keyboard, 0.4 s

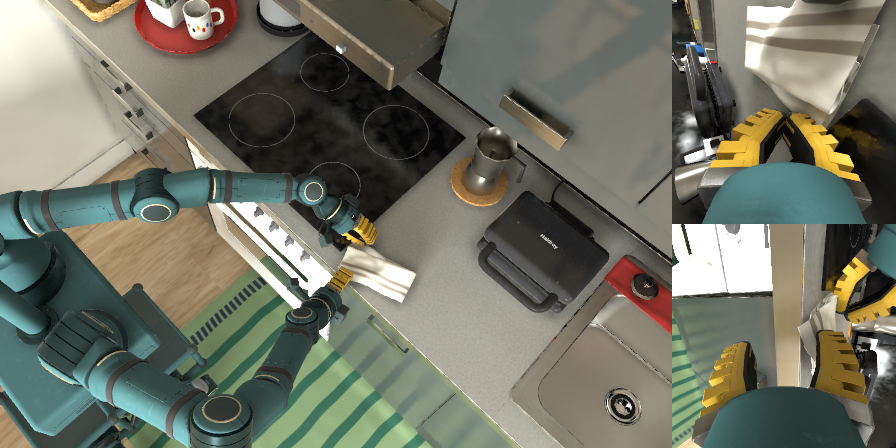R 54 1337 501, 43 59 69, 31 -81 50, 61. L 120 1302 616, 73 59 -34, -53 81 25, 0. Camera 2226, 3 89 45, 100 -3 0

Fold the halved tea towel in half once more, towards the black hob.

R> d2 f8 w2 x1
